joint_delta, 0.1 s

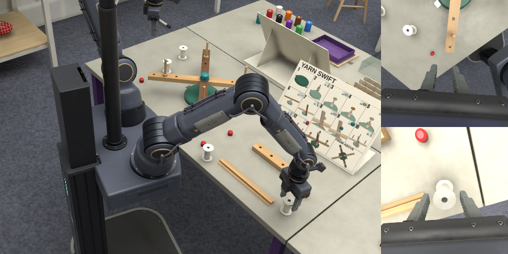R joints 17 39 -17 91 -10 41 -23, 455 -431 61, 0 0 -100, 0 -100 0, 58. L joints 3 -12 -18 108 -23 77 -45, 284 397 312, 0 0 -100, -48 -88 0, 28. Torso joints 594. Base. Camera -362 -1153 1260, 36 66 -66, 90 -43 7

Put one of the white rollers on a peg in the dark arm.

R501502500498500500499493 B500500500
